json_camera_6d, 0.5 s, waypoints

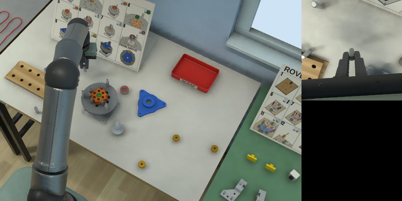R -265 -141 1714, -3 51 86, 100 2 2, 11. Base. Camera 2303, 3 -52 -86
{"arm": {"position": [-0.265, -0.141, 1.714], "rotation": [0.006, -0.859, 0.511, 0.999, 0.022, 0.025], "gripper": 0.011}, "base": [0.000, 0.000, 0.000]}

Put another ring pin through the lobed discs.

{"arm": {"position": [-0.204, -0.111, 1.604], "rotation": [0.039, -0.855, 0.517, 0.999, 0.051, 0.011], "gripper": 0.000}, "base": [0.000, 0.000, 0.000]}
